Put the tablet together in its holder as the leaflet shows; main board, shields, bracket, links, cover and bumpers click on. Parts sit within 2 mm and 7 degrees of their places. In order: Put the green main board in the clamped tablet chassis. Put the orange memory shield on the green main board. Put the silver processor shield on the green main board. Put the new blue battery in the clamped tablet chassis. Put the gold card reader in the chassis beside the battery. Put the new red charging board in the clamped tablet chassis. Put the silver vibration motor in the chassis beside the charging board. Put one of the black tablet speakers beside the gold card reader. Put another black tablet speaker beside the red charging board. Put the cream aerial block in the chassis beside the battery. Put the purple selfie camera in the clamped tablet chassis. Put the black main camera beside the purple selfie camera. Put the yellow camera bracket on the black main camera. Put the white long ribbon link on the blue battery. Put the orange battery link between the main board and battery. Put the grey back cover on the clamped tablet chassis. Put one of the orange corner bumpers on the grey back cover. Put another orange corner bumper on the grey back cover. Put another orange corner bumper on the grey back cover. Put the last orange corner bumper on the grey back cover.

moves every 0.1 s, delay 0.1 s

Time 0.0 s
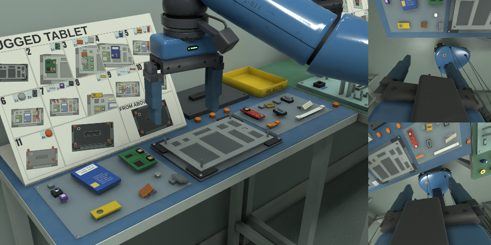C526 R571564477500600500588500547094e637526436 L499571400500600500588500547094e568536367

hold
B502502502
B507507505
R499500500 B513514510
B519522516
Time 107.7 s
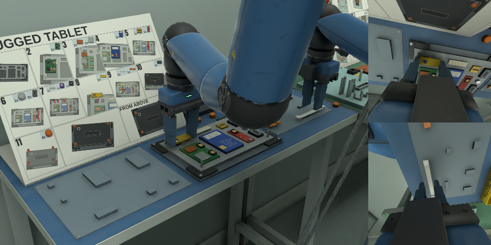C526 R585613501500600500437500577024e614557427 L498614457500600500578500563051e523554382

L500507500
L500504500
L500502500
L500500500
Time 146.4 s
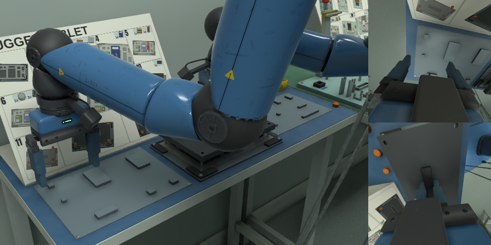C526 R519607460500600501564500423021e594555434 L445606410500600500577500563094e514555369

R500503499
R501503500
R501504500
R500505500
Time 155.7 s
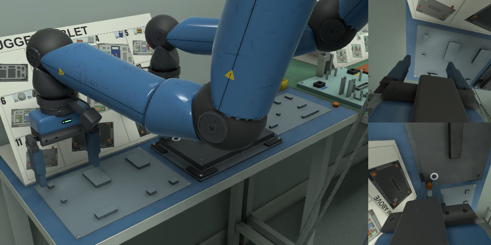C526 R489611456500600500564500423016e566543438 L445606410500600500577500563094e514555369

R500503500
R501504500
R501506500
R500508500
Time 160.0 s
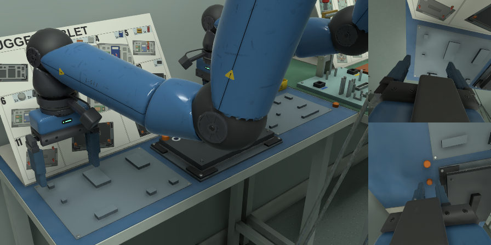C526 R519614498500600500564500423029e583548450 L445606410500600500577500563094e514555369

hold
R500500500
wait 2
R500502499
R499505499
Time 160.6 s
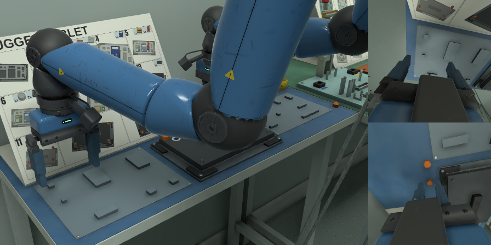C526 R518614498500600500564501423029e583548450 L445606410500600500577500563094e514555369

R500508500
R500508500
R500507500
R500506500
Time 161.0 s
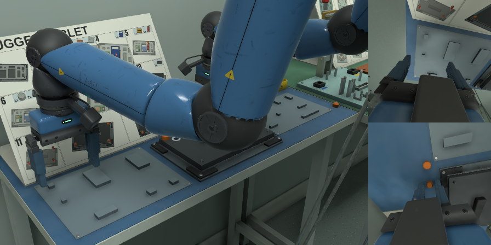C526 R518618498500600500564500423029e582548451 L445606410500600500577500563094e514555369

R500504500
R500502500
hold
hold
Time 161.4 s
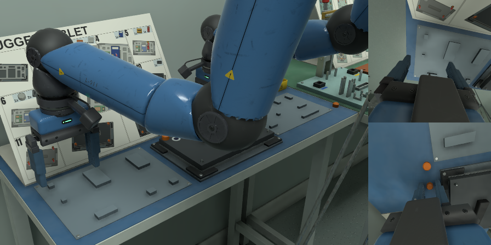C526 R518619498500600500564500423029e582548451 L445606410500600500577500563094e514555369

R500499500499500500471
hold
R500500500
hold
hold
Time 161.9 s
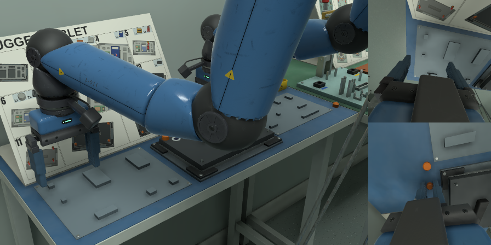C526 R518619498500600499564500423016e582548451 L445606410500600500577500563094e514555369

hold
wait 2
R500495500
R500490499
R500485496
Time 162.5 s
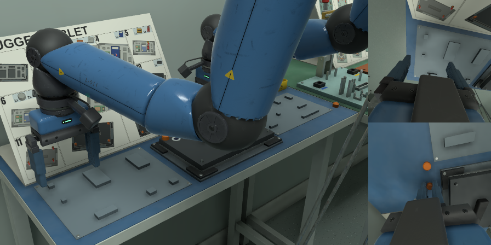C526 R518618498500600500564500423016e582548451 L445606410500600500577500563094e514555369

R499482491
R497481477
R495483462
R494488450
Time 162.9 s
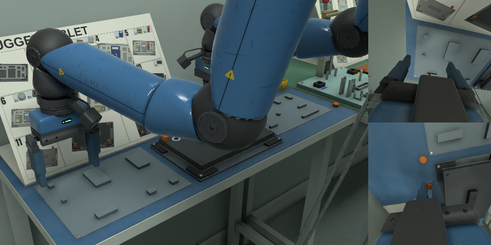C526 R517610491499600500564500423016e585550446 L445606410500600500577500563094e514555369

R493493443
R492497440
R492500440
R492501440
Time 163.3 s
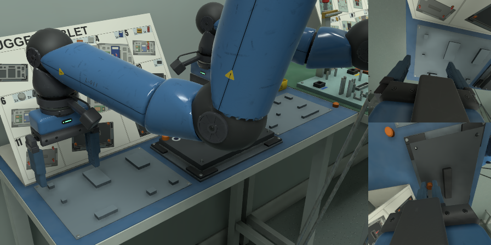C526 R513607466500600500564500423016e588553436 L445606410500600500577500563094e514555369

R492500440
R492500443
R493501448
R495504462
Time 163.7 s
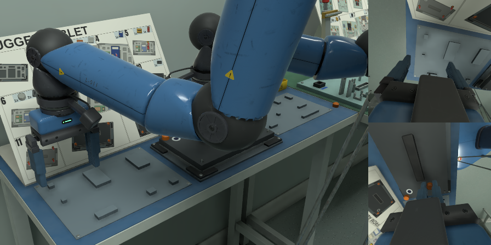C526 R510607440500600500564500423016e589554429 L445606410500600500577500563094e514555369

R497505477
R499505489
R499504497
hold
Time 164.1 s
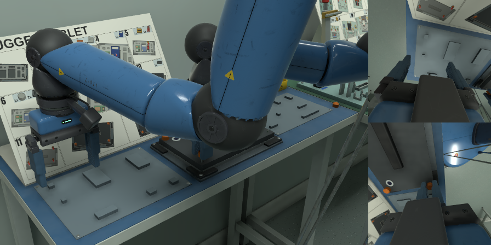C526 R509609431500600500564500423016e588554428 L445606410500600500577500563094e514555369

hold
hold
R501502500
R501503500
R500503500
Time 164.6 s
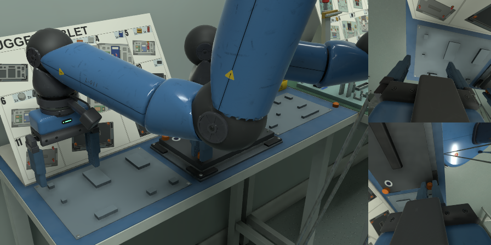C526 R509610431500600499564500423016e589554428 L445606410500600500577500563094e514555369

R500503500
R500504500
R500505500
R500506500
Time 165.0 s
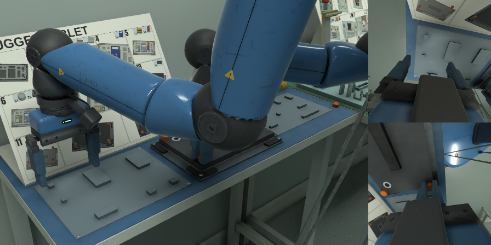C526 R508612431500600499564500423016e588554428 L445606410500600500577500563094e514555369

R501507500
R501509500
R501511500
hold
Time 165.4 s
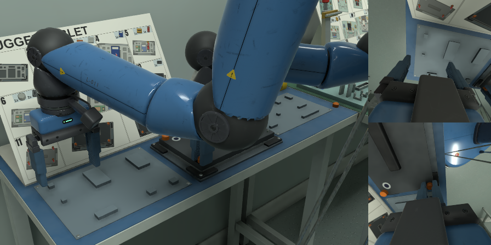C526 R508612431499600500563500423016e588553428 L446606410500600500577500563094e514555369

R501510500500500500509
R501507500
R501503500499500499500
R501501500
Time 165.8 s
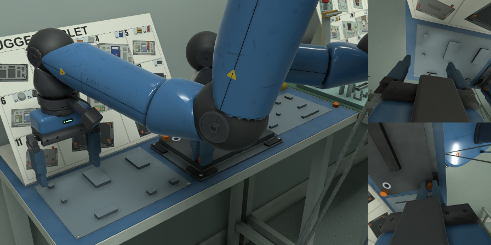C526 R508613431499600500564500423016e589554428 L446606410500600500577500563094e514555369

R500500500
R500499500
R500498500
hold
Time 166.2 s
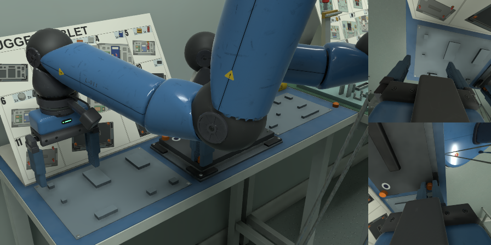C526 R508613431500600499564500423016e589554428 L445606410500600500577500563094e514555369

R500497500
hold
hold
R500497500500500500510
R500498500500500500509
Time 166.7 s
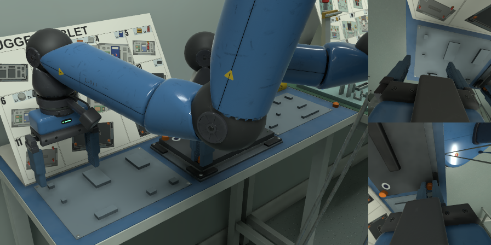C526 R508613431500600499564499423016e588554428 L445606410500600500577500563094e514555369

hold
hold
hold
hold
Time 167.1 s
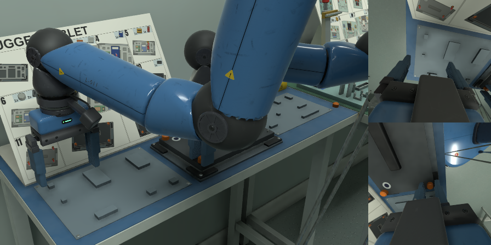C526 R508612431500600499564499423025e588553428 L445606410500600500577500563094e514555369

hold
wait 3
R501496500500500500504
R501492501
R501489505500497500500
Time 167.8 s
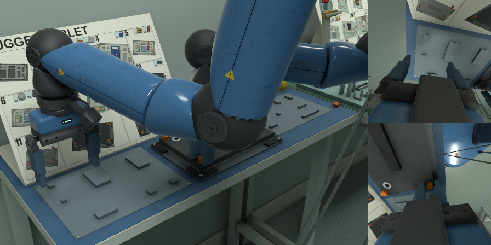C526 R509611431500600499564499423025e589554428 L445606410500600500577500563094e514555369

R503490511501493500500
R507494526501484500500
R510498541500475500500
R513499554500468500500
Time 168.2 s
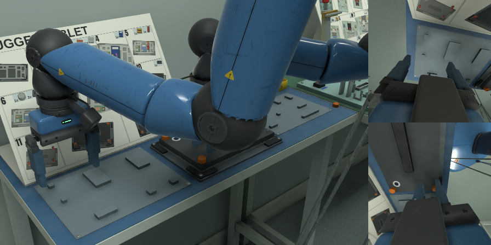C526 R511608442500600499580500440029e591554431 L445606410500600500577500563094e514555369

R515500561500464500500
R516501563500463500500
R516500562501462500500
R516500562501461500500
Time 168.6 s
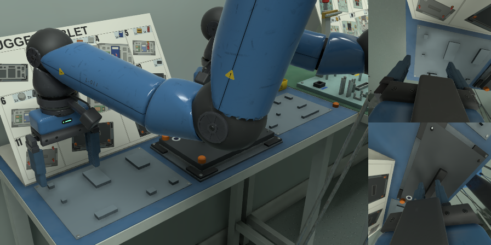C526 R519608470500600499600500492029e592554437 L445606410500600500577500563094e514555369

R516500563501462500500
R516500562501463500500
R514500558501465500500
R511503547501472500500
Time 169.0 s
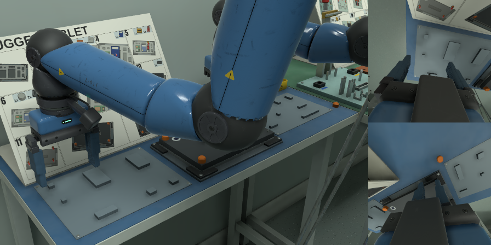C526 R526608497499600499588501547029e589551447 L445606410500600500577500563094e514555369

R508507533501480500500
R504509517501489499500
R501510506501496499500
R500509501501499500500
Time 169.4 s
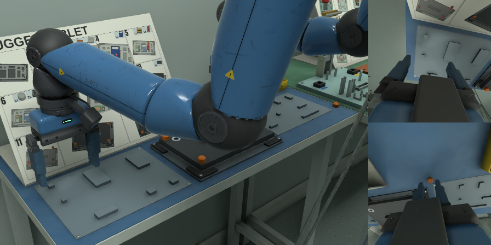C526 R528612506500600499577500563029e587549452 L445606410500600500577500563094e514555369

R500506500
hold
R500501500
hold
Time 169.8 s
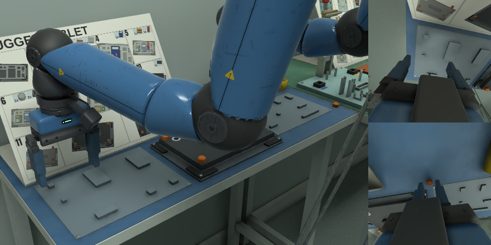C526 R528614506500600500577500563029e587549452 L445606410500600500577500563094e514555369

hold
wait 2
R500503500
R500506499
R500507499
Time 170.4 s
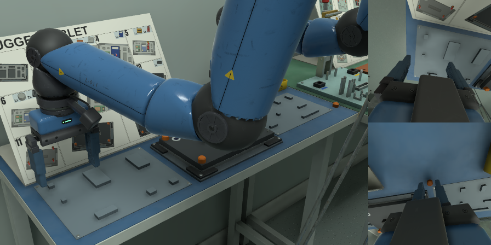C526 R528615506500600500577500563029e587549452 L445606410500600500577500563094e514555369

R501508500
R501507500
R500505500
R500503500
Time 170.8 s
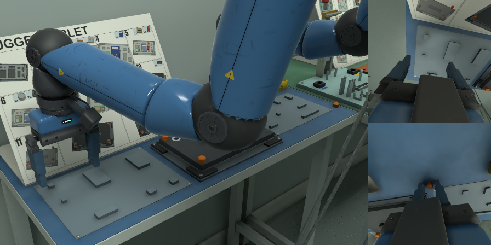C526 R528618506500600500577500563029e587549452 L445606410500600500577500563094e514555369

R500502500
hold
hold
R500500500500500500471
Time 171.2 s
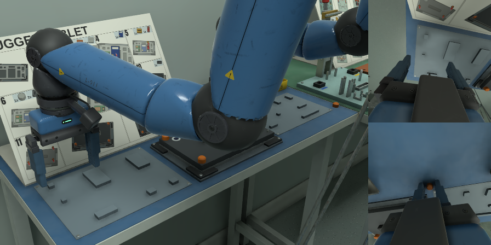C526 R528619506500600500577500563029e587549452 L445606410500600500577500563094e514555369

hold
hold
R500499500
hold
hold
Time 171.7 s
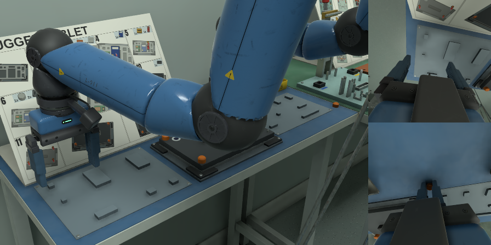C526 R528619506500600500577500563016e587549452 L445606410500600500577500563094e514555369

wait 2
R500495500
R500489498
R501483492
R501481485
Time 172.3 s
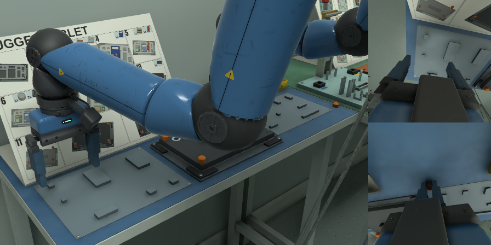C526 R528616505500600500577500563016e588550451 L445606410500600500577500563094e514555369

R501483477
R501488472
R502494472
R502499475
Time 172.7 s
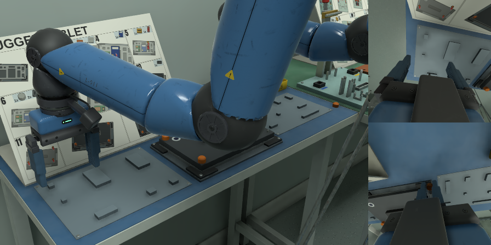C526 R529609495500600500577500563016e592553444 L445606410500600500577500563094e514555369

R501501484
R500501494
hold
hold
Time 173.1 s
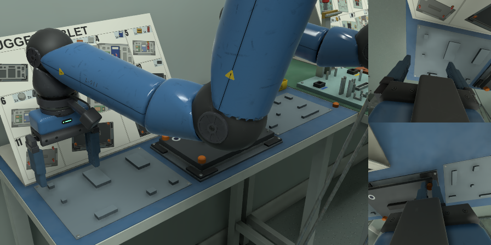C526 R529609489500600500577500563016e593554442 L445606410500600500577500563094e514555369

hold
R500502500
R500504500
R500504500
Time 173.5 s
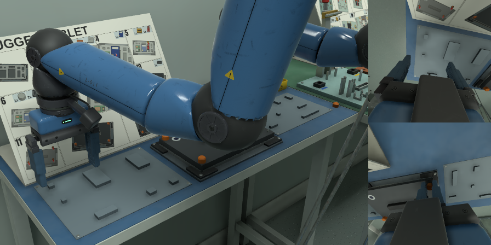C526 R529610489500600500577500563016e593554442 L445606410500600500577500563094e514555369

R500503500
R500503500
R500505500
R500506500
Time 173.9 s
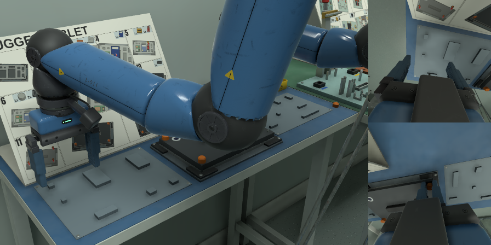C526 R529612489500600500577500563016e593554442 L445606410500600500577500563094e514555369

R501507500
R501509500
R501511500
R500511500
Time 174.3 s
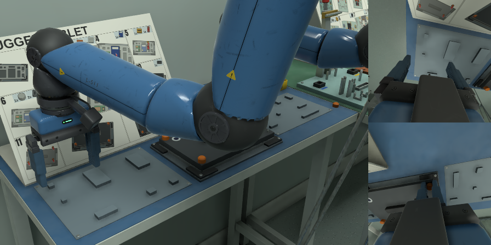C526 R529612489500600500577500563016e593553442 L446606409500600500577500563094e514555369

R500510500500500500508
R500507500
R500503500
R500502500
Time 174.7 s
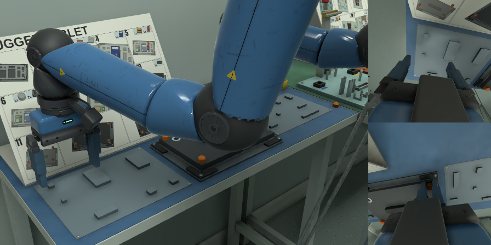C526 R529612489500600500577500563016e593554442 L446606410500600500577500563094e514555369

R500501500
R500500500
R500499500
hold
hold
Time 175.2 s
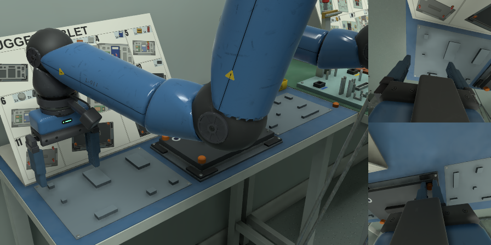C526 R529612489500600500577500563016e594554442 L445606410500600500577500563094e514555369

hold
R500498500500500500510
R500499500500500500509
hold
hold
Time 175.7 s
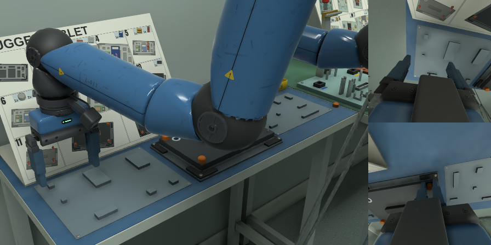C526 R529612489500600500577500563026e594554442 L445606410500600500577500563094e514555369

hold
hold
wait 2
R500496499500500500504
R501492500
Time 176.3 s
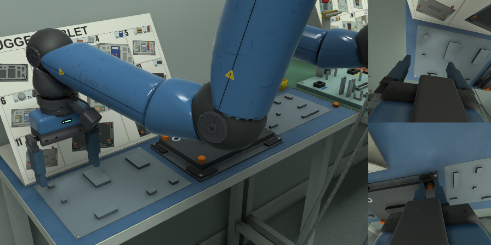C526 R529612489500600500577500563025e594554442 L445606410500600500577500563094e514555369

R504490501
R509490503
R520494507
R533498512
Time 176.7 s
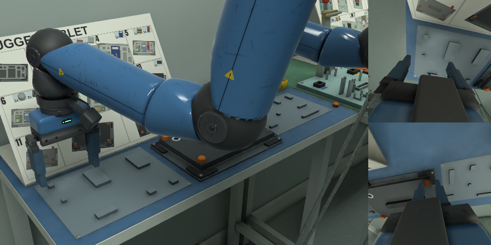C526 R533608491500600500577500563029e596554441 L445606410500600500577500563094e514555369

R546500516
R555500520
R559500521
R559500521
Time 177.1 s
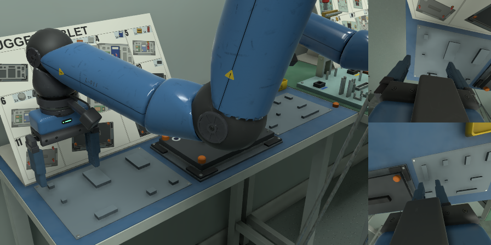C526 R556608499499600500577501563029e607556437 L445606410500600500577500563094e514555369

R559500521
R558500521500500499500
R559501521
R559500522
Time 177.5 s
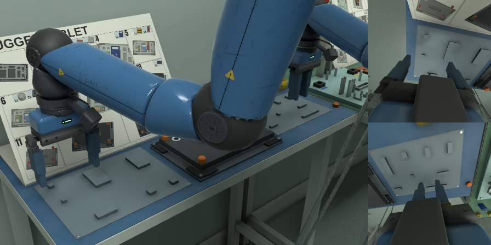C526 R583608508499600500577501563029e612557434 L445606410500600500577500563094e514555369

R556500520
R550502518
R538505514
R525507510
